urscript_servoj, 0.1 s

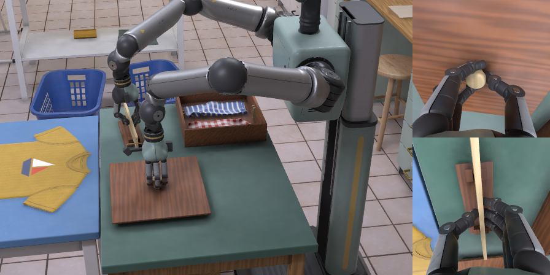R joints 112 10 -134 66 -66 40 -44, 638 -158 52, -10 -1 -99, -99 -14 10, 2, tips 0 -11 144, 23 8 146, 0 8 146, -23 8 146. L joints 117 27 -129 95 -67 19 -115, 567 214 40, -1 8 -100, 2 -100 -8, 18, tips 0 11 142, 23 0 145, 0 -25 146, -23 -1 144. Torso joints 616. Base. Camera 612 1887 1191, -10 -85 -51, -99 12 -1
servoj([1.9579, 0.1741, -2.3345, 1.1490, -1.1525, 0.6909, -0.7728]) # right
rq_move(252) # right
set_thumb([0.000, -0.011, 0.144]) # right
set_index([0.023, 0.008, 0.146]) # right
set_middle([0.000, 0.008, 0.146]) # right
set_ring([-0.023, 0.008, 0.146]) # right
servoj([2.0394, 0.4643, -2.2508, 1.6594, -1.1616, 0.3403, -2.0060]) # left
rq_move(218) # left
set_thumb([0.000, 0.011, 0.142]) # left
set_index([0.023, 0.000, 0.145]) # left
set_middle([0.000, -0.025, 0.146]) # left
set_ring([-0.023, -0.001, 0.144]) # left
set_torso([0.616])
set_base([0.000, 0.000, 0.0000])

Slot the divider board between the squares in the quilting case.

servoj([1.9979, 0.1730, -2.3333, 1.1525, -1.1806, 0.7208, -0.7876]) # right
rq_move(255) # right
set_thumb([0.000, 0.018, 0.126]) # right
set_index([0.023, -0.008, 0.138]) # right
set_middle([0.000, -0.009, 0.138]) # right
set_ring([-0.023, -0.008, 0.138]) # right
servoj([2.0845, 0.4677, -2.2358, 1.6655, -1.1977, 0.3775, -2.0143]) # left
rq_move(248) # left
set_thumb([0.000, -0.005, 0.135]) # left
set_index([0.023, 0.005, 0.142]) # left
set_middle([0.000, -0.007, 0.141]) # left
set_ring([-0.023, 0.003, 0.142]) # left
set_base([0.000, 0.000, 0.0003])
